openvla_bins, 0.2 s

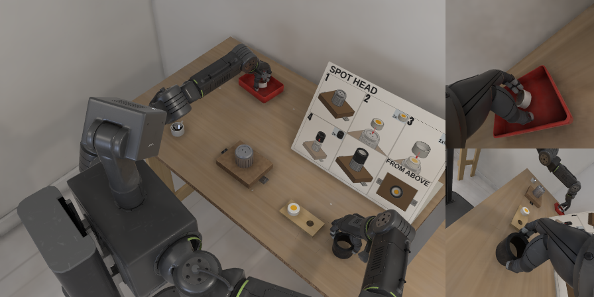R 318 244 1226, 4 65 76, -62 -58 53, 48, tips 12 8 105, 20 70 105, 6 68 104, -8 36 47, -18 35 43. L 138 -233 1681, 4 65 76, -57 64 -52, 50, tips 12 -8 105, 20 -70 106, 5 -71 106, -9 -34 55, -18 -33 50. Base. Camera 1156, -5 -65 -76

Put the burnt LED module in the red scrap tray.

128 128 128 128 128 128 106 128 128 128 128 128 128 128 128 128 128 128 128 128 128 128 127 122 121 128 128 128 158 128 128 128 128 128 128 128 128 128 128 128 128 128 128 128 128 128 128
